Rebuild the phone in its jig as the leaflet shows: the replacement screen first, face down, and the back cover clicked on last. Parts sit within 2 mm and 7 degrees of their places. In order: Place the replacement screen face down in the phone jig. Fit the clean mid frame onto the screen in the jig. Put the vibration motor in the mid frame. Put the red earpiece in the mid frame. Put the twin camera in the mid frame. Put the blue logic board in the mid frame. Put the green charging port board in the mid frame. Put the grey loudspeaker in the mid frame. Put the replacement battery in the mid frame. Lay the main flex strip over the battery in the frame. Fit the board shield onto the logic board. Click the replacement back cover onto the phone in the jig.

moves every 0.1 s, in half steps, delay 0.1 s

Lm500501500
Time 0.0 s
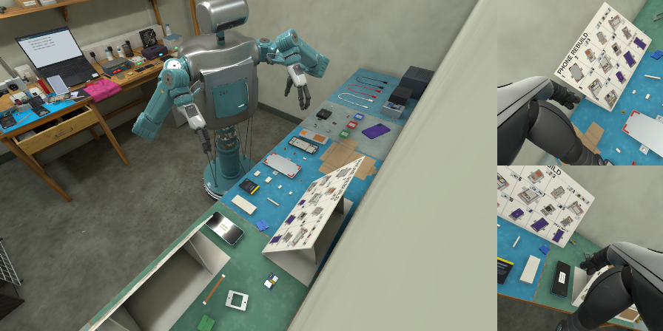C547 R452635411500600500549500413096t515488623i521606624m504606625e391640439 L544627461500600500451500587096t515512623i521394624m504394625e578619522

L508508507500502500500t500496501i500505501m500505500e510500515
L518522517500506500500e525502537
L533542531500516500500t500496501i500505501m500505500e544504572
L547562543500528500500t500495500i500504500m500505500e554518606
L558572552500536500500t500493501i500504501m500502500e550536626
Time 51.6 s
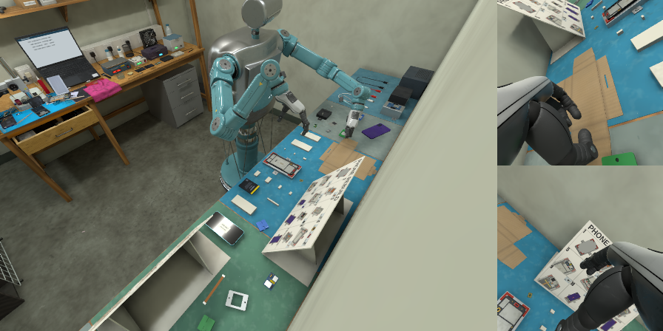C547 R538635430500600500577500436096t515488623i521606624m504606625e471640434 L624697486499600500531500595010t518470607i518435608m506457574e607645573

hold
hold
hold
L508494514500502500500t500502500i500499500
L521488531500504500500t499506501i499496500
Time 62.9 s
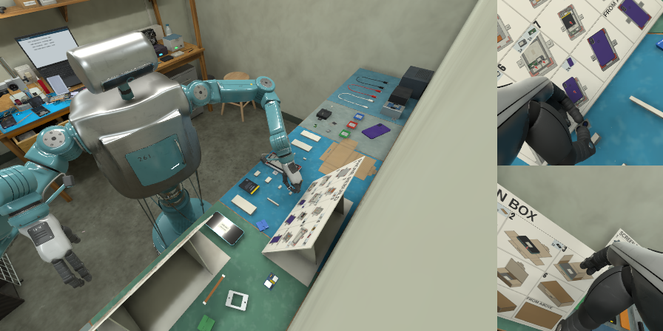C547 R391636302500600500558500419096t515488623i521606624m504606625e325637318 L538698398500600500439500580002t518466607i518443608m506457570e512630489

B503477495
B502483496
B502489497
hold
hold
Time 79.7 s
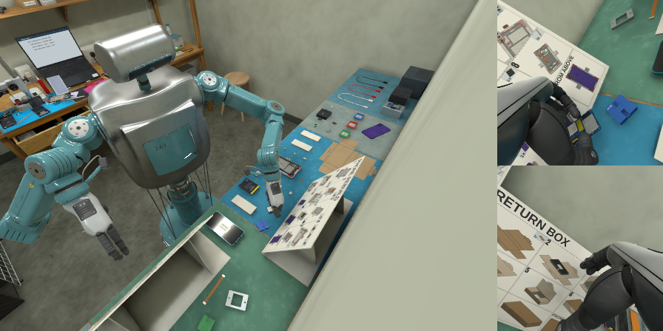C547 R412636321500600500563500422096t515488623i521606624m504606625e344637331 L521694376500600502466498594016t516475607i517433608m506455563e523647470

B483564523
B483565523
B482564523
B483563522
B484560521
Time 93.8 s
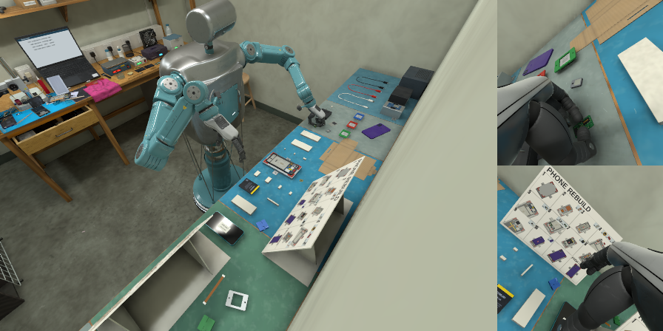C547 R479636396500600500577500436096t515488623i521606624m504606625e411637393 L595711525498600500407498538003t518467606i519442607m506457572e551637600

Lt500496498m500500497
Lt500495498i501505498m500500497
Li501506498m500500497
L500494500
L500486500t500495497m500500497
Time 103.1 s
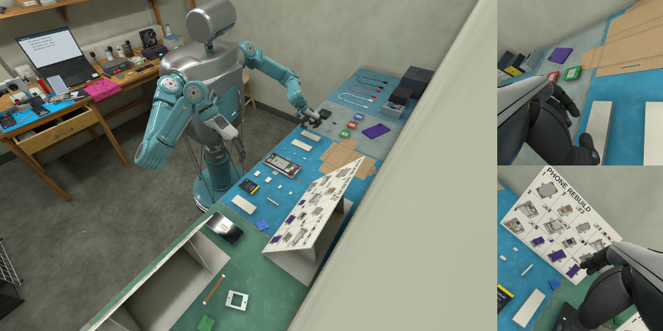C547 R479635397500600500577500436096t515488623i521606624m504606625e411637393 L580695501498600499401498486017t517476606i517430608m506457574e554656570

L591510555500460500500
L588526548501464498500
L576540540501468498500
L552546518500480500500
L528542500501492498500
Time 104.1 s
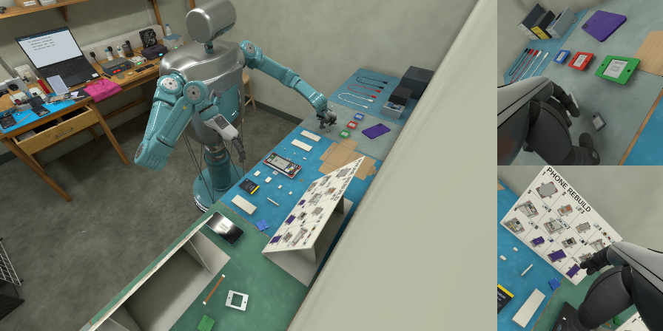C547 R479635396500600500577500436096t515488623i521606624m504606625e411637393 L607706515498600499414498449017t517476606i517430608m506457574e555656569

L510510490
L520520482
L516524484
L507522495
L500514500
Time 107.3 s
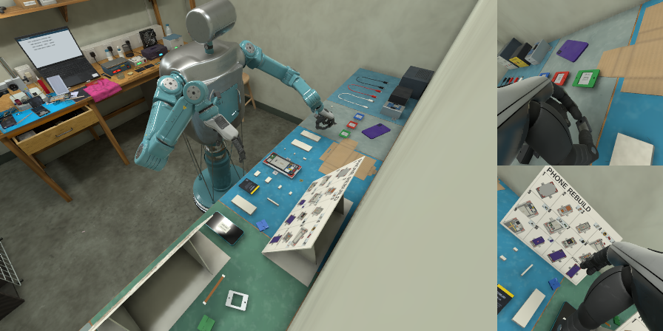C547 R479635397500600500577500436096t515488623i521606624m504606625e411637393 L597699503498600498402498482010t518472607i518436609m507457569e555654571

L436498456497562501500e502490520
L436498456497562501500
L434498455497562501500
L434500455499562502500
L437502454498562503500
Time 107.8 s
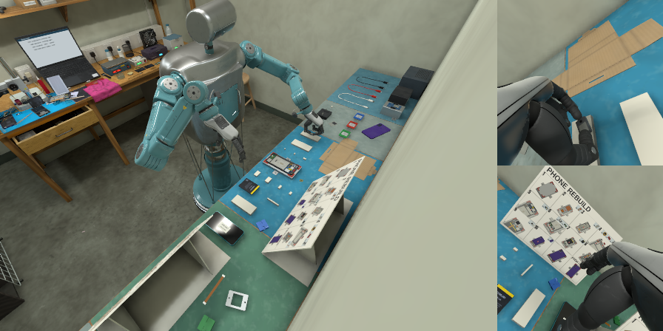C547 R479635396500600500577500436096t515488623i521606624m504606625e411637393 L580699491497600498408498539010t518472607i518436609m507457569e555653575

L438502455496562502500
L437502457496562502500
L437500457498562503500
L438498455499562502500
L438500455499562502500
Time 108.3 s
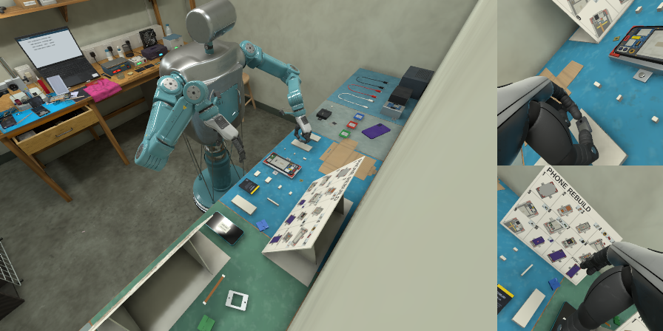C547 R479635397500600500577500436096t515488623i521606624m504606625e411637393 L562699479495600499445498584010t518472607i518436609m507457569e556653573

L438502455499562502500e509492461
L436498456498562503500
L434496455500562504500
L436498456501562503500
L436502456501562503500
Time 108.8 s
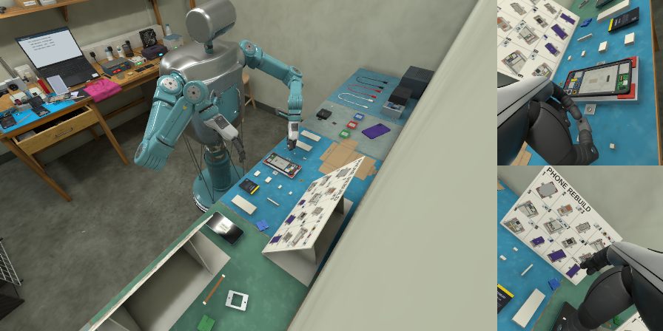C547 R479635397500600500577500436096t515488623i521606624m504606625e411637393 L545699466493600502500498600010t518472607i518436609m507457569e558652561

L438502455499562502500
L438502455499562502500
L437506454502556501500
L437514457502546501500
L454522471500526500500
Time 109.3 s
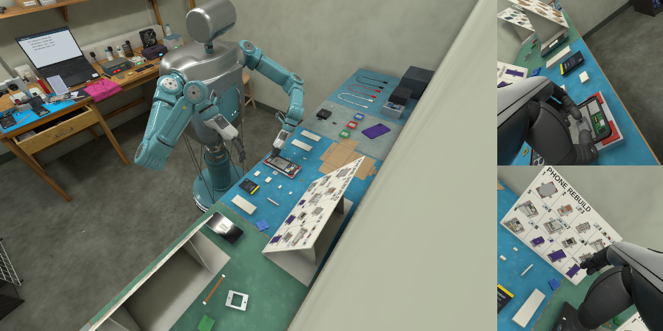C547 R479635396500600500577500436096t515488623i521606624m504606625e411637393 L528700454494600507554497584010t518472607i518436609m507457569e555652540

L476526486
L491518495
L498508499
hold
hold
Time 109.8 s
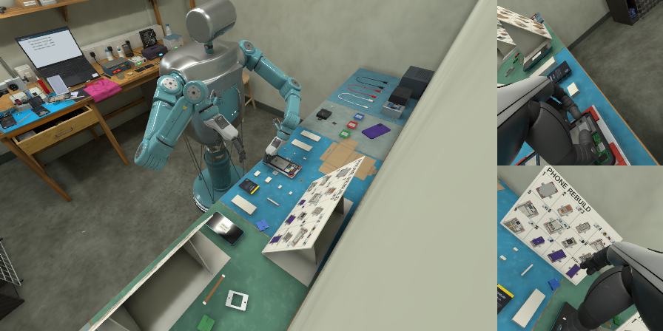C547 R479635396500600500577500436096t515488623i521606624m504606625e411637393 L521705450495600508563497578010t518472607i518436609m507457569e552654534

L497500501
L494498503
hold
hold
hold
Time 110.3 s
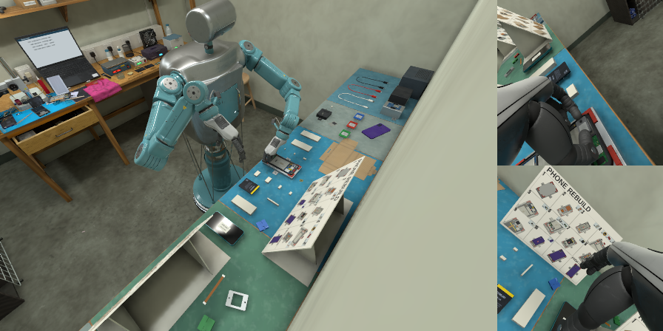C547 R479636396500600500577500436096t515488623i521606624m504606625e411637393 L520704450495600508563497578010t518472607i518436609m507457569e552654534

L499504502
L499508502500498500500
hold
hold
L502504501
L503506499
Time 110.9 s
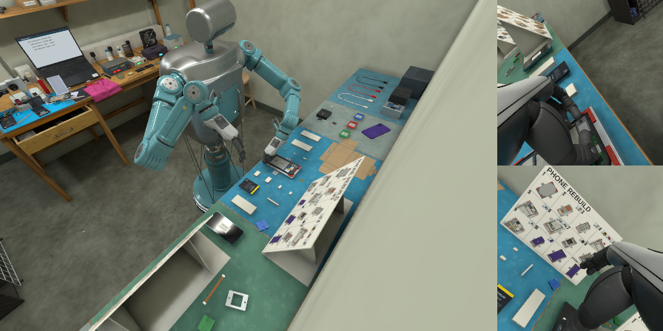C547 R479635396500600500577500436096t515488623i521606624m504606625e411637393 L520705451495600507562498578010t518472607i518436609m507457569e552655534

hold
hold
hold
L502506501
hold
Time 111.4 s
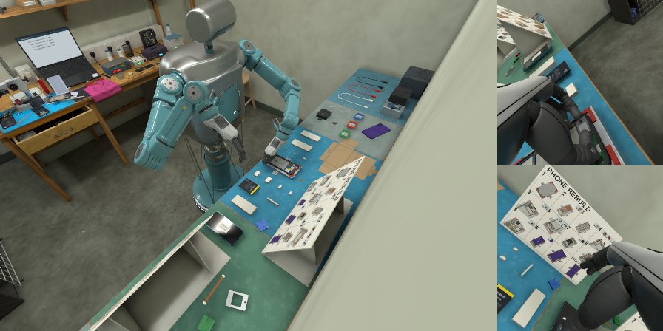C547 R479635397500600500577500436096t515488623i521606624m504606625e411637393 L520705450494600507562498578010t518472607i518437608m507457569e552655534

hold
Lt500499499i500502499
Lt501500500i500501500
Lt500501500i500499500
Lt500502500i500498501
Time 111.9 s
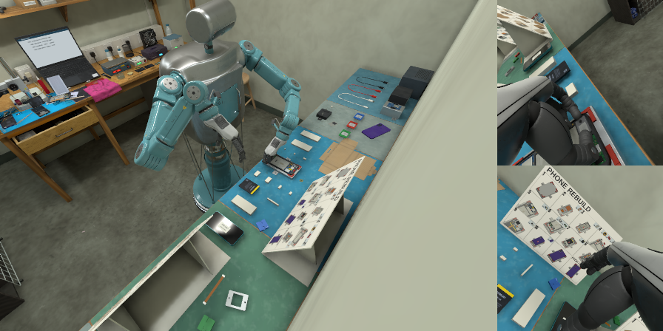C547 R479636396500600500577500436096t515488623i521606624m504606625e411637393 L521705450494600507562498578011t518472607i518436608m507457569e552655534

Lt499503500i499497500
Lt499502500
Lt500501500i500496501
L501504498500498500500i500496502
L500502500498498496500
L499498502491500488500i499496502
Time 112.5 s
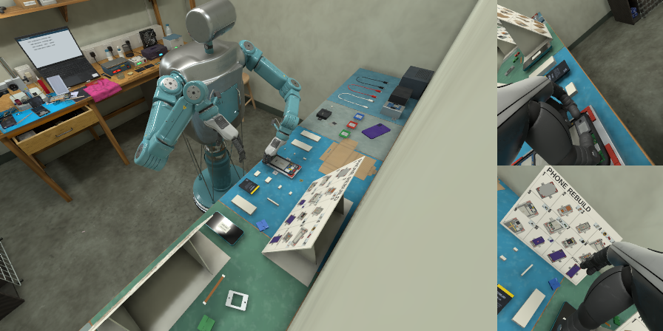C547 R479635397500600500577500436096t515488623i521606624m504606625e411637393 L521706450494600507562498578014t518475607i519435607m507457569e552655534

L499498502491500488500i499496502
L499498502495500493500
L500500500
Li500499501
Lt500494499i500505500m500500505
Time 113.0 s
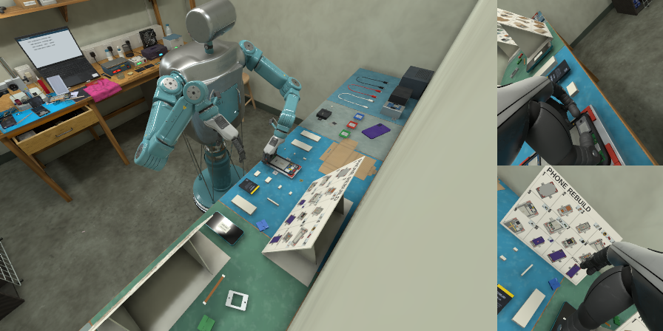C547 R479635396500600500577500436096t515488623i521606624m504606625e411637393 L521705451502600502562498579016t518475607i518432608m507457569e552655537

hold
Li500506499
Li501506500
hold
Lt500499500i500500499
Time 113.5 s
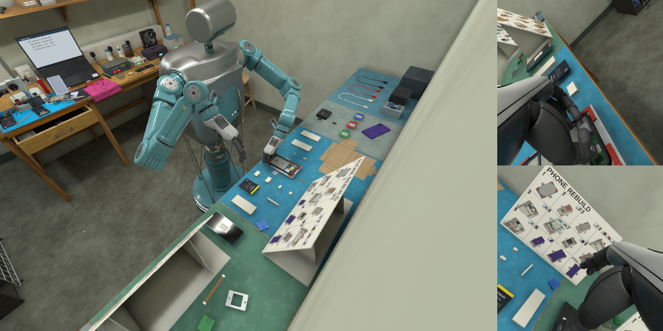C547 R479635396500600500577500436096t515488623i521606624m504606625e411637393 L521705450502600502562498579006t518469606i518439608m507457574e552655536

Lt500498500i499497500
Lt500497500
L500504500t500496500
L500510500t500496500
L500512500
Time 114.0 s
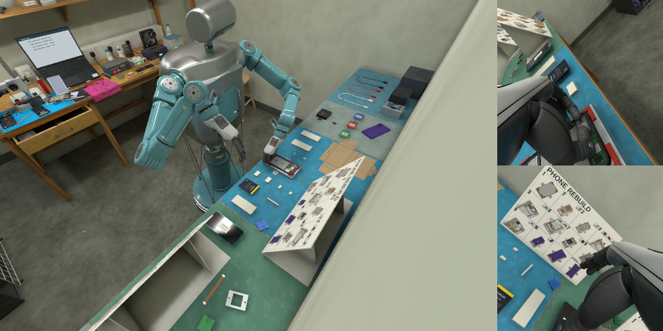C547 R479635397500600500577500436096t515488623i521606624m504606625e411637393 L521705450502600502562498579003t518465606i518438607m507457574e552655537

hold
L502506501t500512501i499493501
L502498501t500515502i499492502
L504482500500500500500t500515502i499492502
L512466500499500502500t499506499i499495501
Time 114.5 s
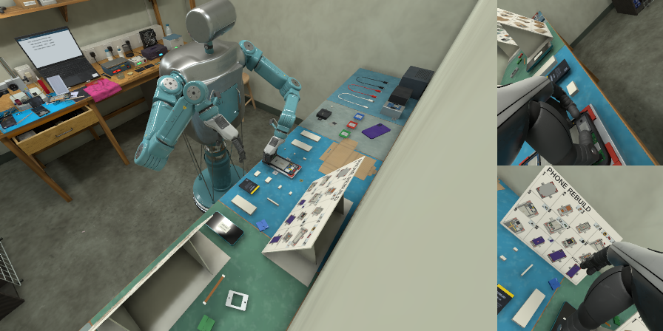C547 R479636396500600500577500436096t515488623i521606624m504606625e411637393 L521705451501600502562498579015t518475608i517432608m507457574e552655537

L518462501t500498499i500500499
L521470500499500502500t500496499i500502500
L516482500t500496500
L509494501
Li500501500
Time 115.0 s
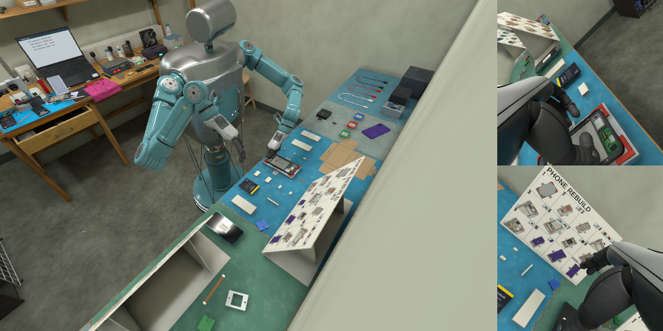C547 R479635396500600500577500436096t515488623i521606624m504606625e411637393 L525698451500600501562499579015t517474607i517432608m507457574e555652538

hold
hold
R506518506t500504501i500495501m500495500e488500500 L507490516e512490516
R512540511e476500502 L517482535e519486534
R517566519t500504501i500495501m500495500e464498502 L531484562e524486562
R523586525t500506501i500497501m500499500e463500504 L542488582500502500500
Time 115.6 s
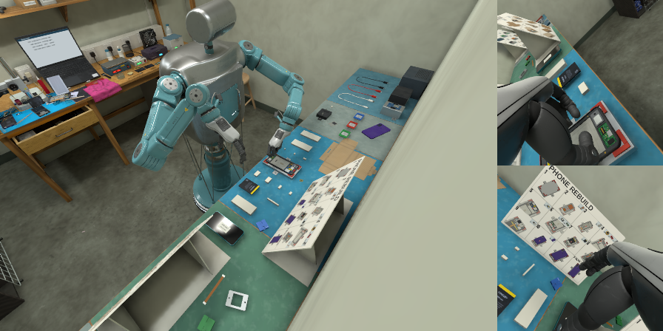C547 R480640398500600500577500436096t515491624i521601625m504602625e408636393 L527696454500600501562499579014t517473607i517432608m507457574e557650541

R525596528t500515503i500491502m500496501e477516508 L550492594
R524598530t500503501i500498500m500499500 L555496597
R523598527499500497500t500509501i500495500m500496500 L557500598
R523596527t500515501i500491501m500494500 L555502597
R523596525t500494498i500504499m500501500 L552502597500502500500
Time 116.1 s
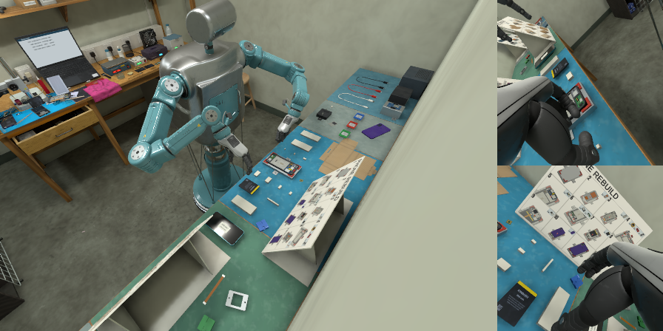C547 R487665405500600500577500436081t515501626i521595626m504599626e404643396 L540694479501600500562500578014t517473607i517432608m507457574e561646567

R522598522m500503500 L552502597
R520598521 L552502597
R517594519498500499500 L552500597502502501500
R512574511 L552500597
R507550504 L552500597
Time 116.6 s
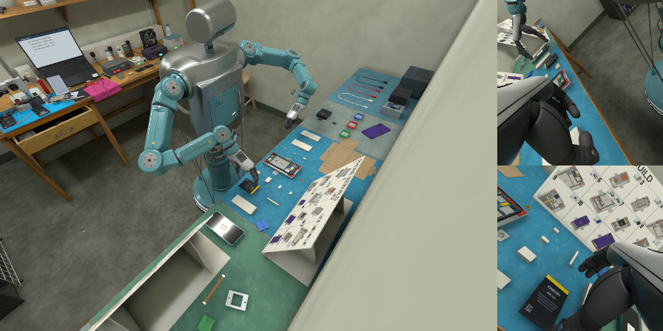C547 R492691411501600499577499436088t515495624i521598625m504599626e405656402 L554694505500600500563500577014t517473607i517432608m507457574e556637591

R503526502 L552500597
L552500597
L552500595500502500500
R498500499 L549502591
L539502573
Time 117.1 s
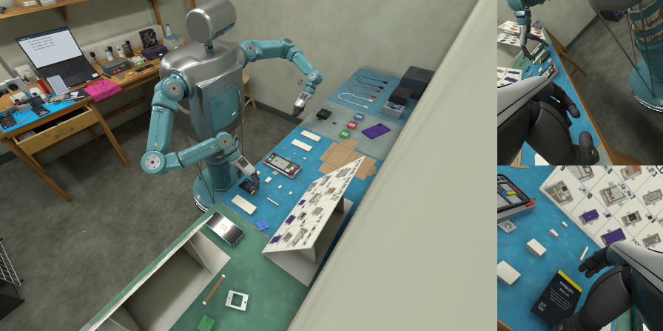C547 R493698411501600499577499436089t515495624i521598625m504599626e405659404 L568694531500600499564500577014t517473607i517432608m507457574e550627605

L527500550
L515500525
L505500507
hold
hold
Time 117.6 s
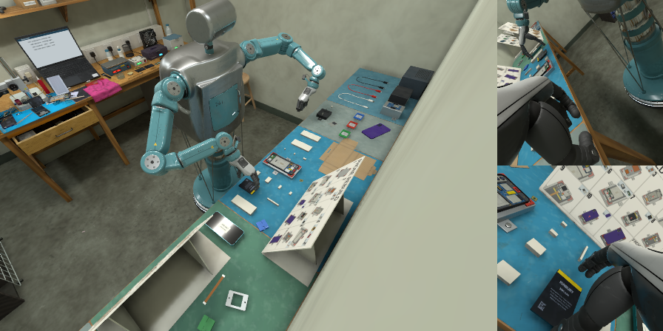C547 R493698411501600499577498436089t515495624i521598625m504599626e404659404 L574694543500600499564500577014t517474607i517433608m507457574e548623609

hold
hold
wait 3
R506518501
R510532503500498500500
R505534503
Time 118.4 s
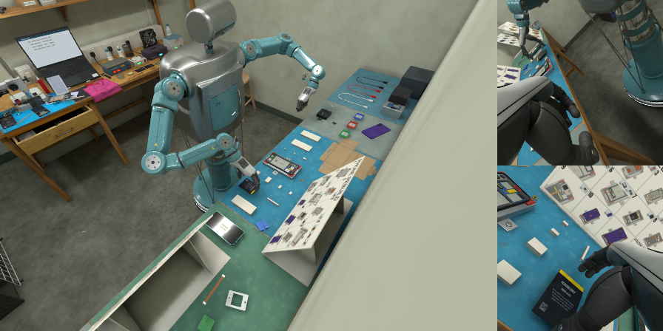C547 R494700412501600499577499436089t515495624i521598625m504599626e405659405 L574694543500600500564500577014t517474607i517433608m507457574e548623609

R502524501
R500514500
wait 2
Rt500503500i500497500m500498500
Rt500506500i500495500m500496500
Ri500495500m500496500
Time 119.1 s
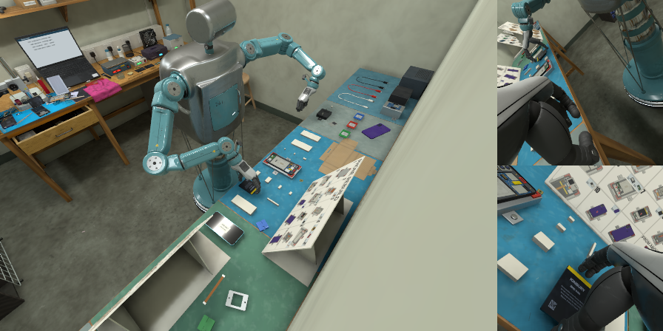C547 R494704412501600499577499437088t515496624i521598625m504599626e404661406 L574694543500600500564500577014t517474607i517433608m507457574e548623609

Rt500505500i500495500m500495500
Rt500505500i500495500m500495500
Rt500502500i500495500m500495500
Rt499500500i500501500m500495500
Rt500503500i500499500m500500499
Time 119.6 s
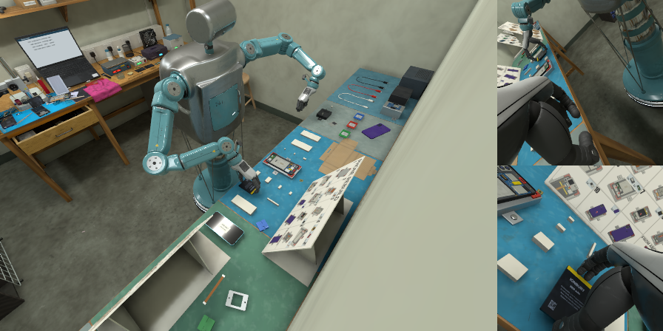C547 R494704412501600499577498437075t515501624i521591625m504591626e404661406 L574694543500600500564500577014t517474607i517433608m507457574e548623609

Rt500508501i500496501
Rt501509501m500499500
Ri500495500
hold
R500500500t500506500
R500500500502500501500t500506500i500497500m500498500
Ri500496500m500497500
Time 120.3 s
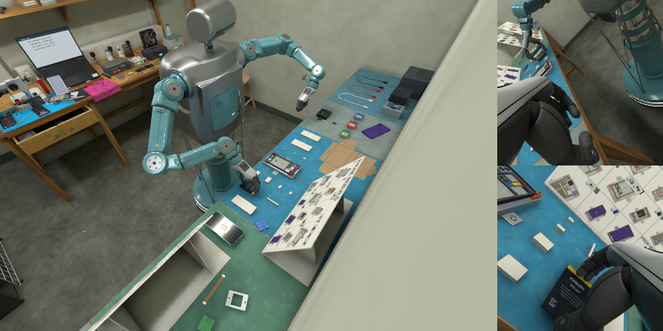C547 R494704412501600499577498437068t516507625i521588625m504591625e404661406 L574694543500600500564500577014t517474607i517433608m507457574e548623609

Rt500505500
hold
hold
hold
hold
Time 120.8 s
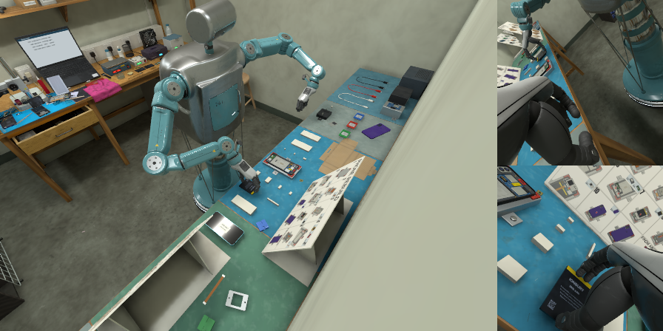C547 R494704412501600499577499437062t515511625i521586625m504588625e405661406 L574694543500600500564500577014t517474607i517433608m507457574e548623609

R501496503
R501490503
R502484501
R500480500t500505499i500496500m500496500
R500476500i500496500
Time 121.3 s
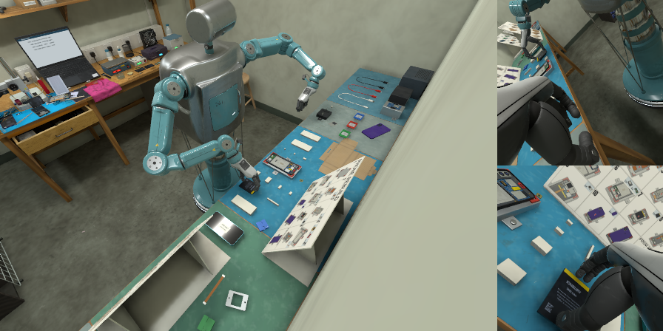C547 R495701412501600500577499437059t515512625i521584625m504588625e405661405 L574694543500600500564500577014t517474607i517433608m507457574e548623609

R500476500t500502500i500496500m500496500
R500484500t500503500i500495500m500495500
Ri500495500m500495500
R500500500t500503500i500495500m500495500
Rt500503500i500495500m500495500
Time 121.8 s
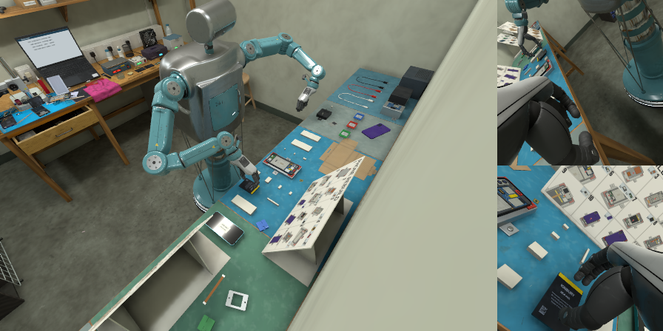C547 R495697412501600499577499437046t515518624i521576625m504580625e406659404 L574694543500600500564500577014t517474607i517433608m507457574e548623609

Rt500503500i500495500m500495500
Rt500503500i500495500m500495500
Rt500503500i500495500m500495500
Rt500504500i500495500m500495500
Rt500504500i500495500m500495500
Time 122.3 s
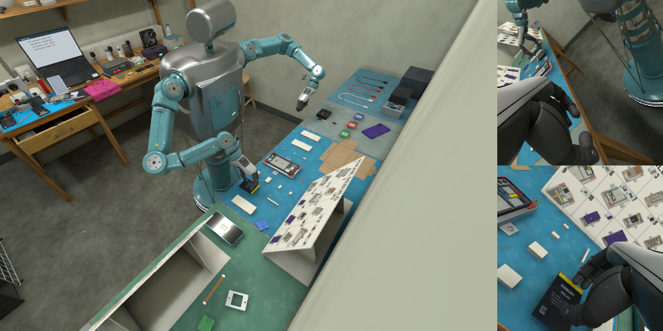C547 R495697412501600499577499437034t515522624i521569625m504572625e406659405 L574694543500600500564500577014t517474607i517433608m507457574e548623609

Rt500504500i500495500m500495500
Rt500504500i500495500m500495500
Rt500504500i500495500m500495500
Rt500504500i500495500m500495500
Rt499504500i500495500m500495500
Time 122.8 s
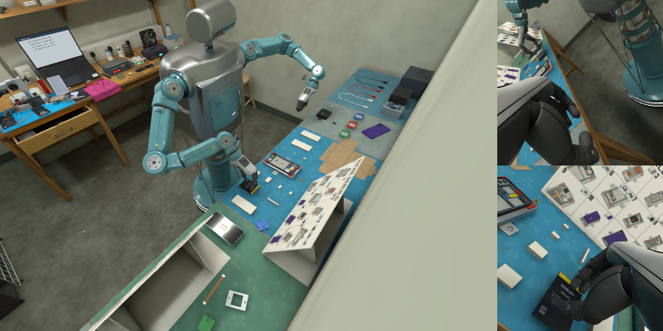C547 R495697412501600499577499437020t516528624i521561626m504565625e406659405 L574694543500600500564500577014t517474607i517433608m507457574e548623609

Rt499504500i500494500m500495500
Rt500505500i500494500m500495500
Rt500505500i500494500m500495500
Rt500505500i500495500m500495500
Rt500505500m500495500
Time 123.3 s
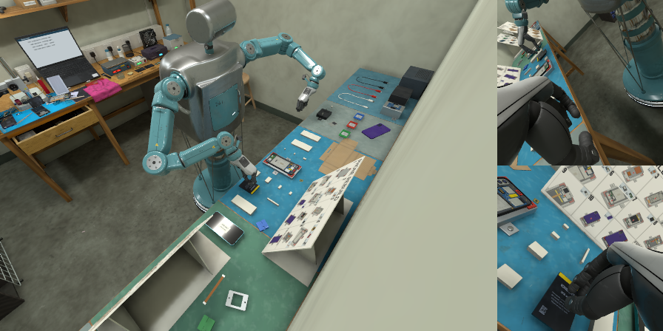C547 R495697412501600499577499437005t515535624i521553626m504557626e406659405 L574694543500600500564500577014t517474607i517433608m507457574e548623609

Rt500496500i500513501m500506500
Rt500489500i500517501m500513500
Rt500484500i500515499m500515500
Rt500483500i500518499m500517500
Rt500482500i500519499m500518500
